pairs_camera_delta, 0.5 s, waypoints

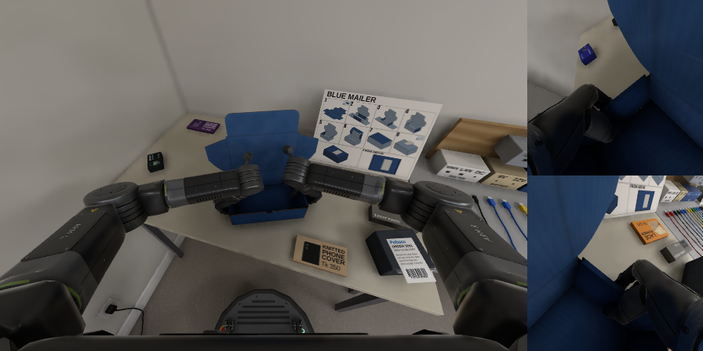R 142 71 701, -22 53 82, 94 -11 32, 22, tips 15 15 125, 20 51 125, 4 53 124, -13 48 122, -27 50 109. L -120 101 687, 11 52 85, 99 -1 -13, 4, tips 17 -34 123, 22 -54 126, 4 -51 126, -14 -48 122, -28 -49 110. Base. Head 0 49. Camera 1411, 0 -64 -76

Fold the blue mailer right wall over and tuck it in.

R: position x=+1 y=+0 z=+0 rotation rx=+0.1 ry=+0.1 rz=+0.2 grip=-19 thumb thumb_x=+1 thumb_y=+23 thumb_z=-4 index index_x=-1 index_y=-14 index_z=-5 middle middle_x=+0 middle_y=-7 middle_z=-2 ring ring_x=+0 ring_y=+0 ring_z=+0 little little_x=+0 little_y=+0 little_z=+0 | L: position x=-1 y=+0 z=+0 rotation rx=+0.0 ry=-0.2 rz=+0.1 grip=-4 thumb thumb_x=+0 thumb_y=-31 thumb_z=-15 index index_x=-2 index_y=+13 index_z=-6 middle middle_x=+1 middle_y=+7 middle_z=-3 ring ring_x=+1 ring_y=+2 ring_z=-1 little little_x=+0 little_y=-1 little_z=+0 | base forward=+0 left=+0 turn_left=+0.0 | head pan=+0.1 tilt=+0.0
